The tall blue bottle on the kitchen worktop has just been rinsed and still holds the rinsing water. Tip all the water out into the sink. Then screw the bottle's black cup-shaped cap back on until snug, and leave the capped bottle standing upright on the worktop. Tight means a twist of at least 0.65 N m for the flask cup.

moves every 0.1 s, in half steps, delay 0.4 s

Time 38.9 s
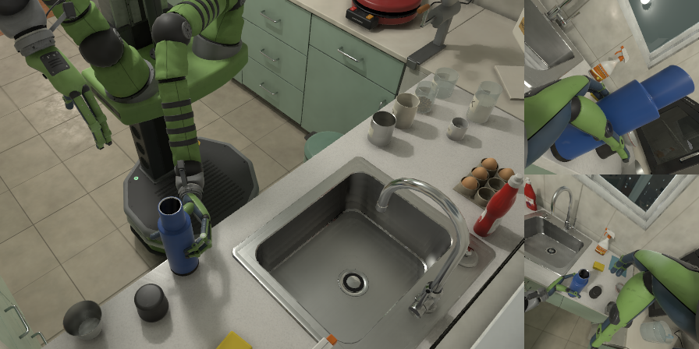C549 R416650409500600500567500426118t515472641i523610644m506610644e359591514 L448734394453500412412499547081t515511645i523415643m506413644e441667517

Lt502470503m500516496
Lt501471502
hold
hold
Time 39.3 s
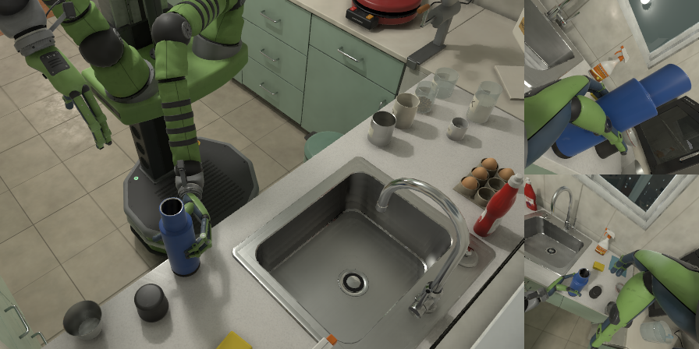C549 R416650410500600500567500426118t515472641i523610644m506610644e359591514 L448734394453500412412499547074t515501647i523412644m506411644e441667517

L500492502
L500484502
L502470504
L506456506t503471503e494470508
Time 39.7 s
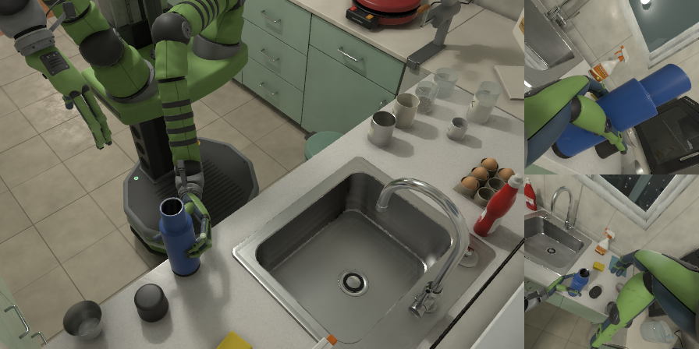C549 R416650409500600500567500426118t515472641i523610644m506610644e359591514 L448734394453500412412499547075t514502647i523412644m506411644e441667517

L510450507
L517450509
L519458509
L519470509
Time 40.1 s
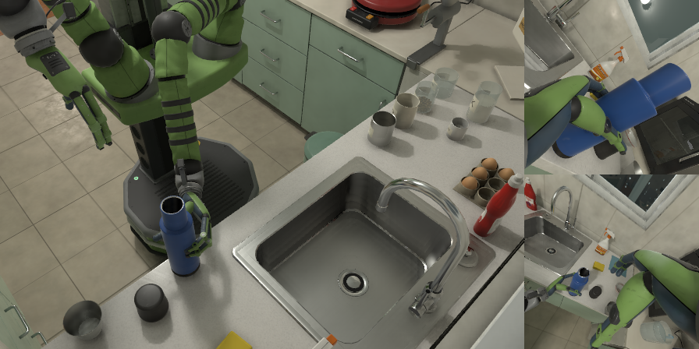C549 R416650409500600500567500426118t515472641i523610644m506610644e359591514 L448732394453500412412499547075t513502647i523412644m506411644e441664517

L512480507
hold
hold
hold
